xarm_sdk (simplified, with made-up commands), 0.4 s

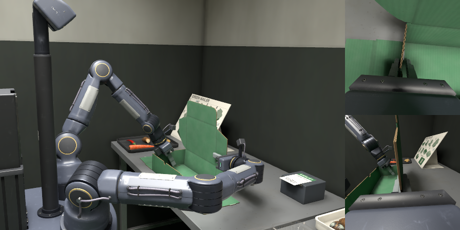R 609 -50 129, -1 100 -5, 100 1 2, 2. L 532 205 25, 49 0 -87, 2 -100 1, 19. Base. Camera -122 -1105 559, 44 88 -20, 90 -44 2
right.set_servo_cartesian([609.4, -49.8, 129.5, 156.5, -87.0, 114.1])
right.set_gripper_position(19)
left.set_servo_cartesian([532.2, 205.5, 24.6, 179.6, -29.3, 1.2])
left.set_gripper_position(147)
base.move(0.0, 0.0, 0.0)

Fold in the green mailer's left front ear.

right.set_servo_cartesian([609.6, -50.5, 122.7, 173.3, -87.0, 97.4])
right.set_gripper_position(0)
left.set_servo_cartesian([534.2, 206.5, 22.5, 179.7, -30.0, 1.4])
left.set_gripper_position(5)
base.move(-0.1, 0.1, 0.0)
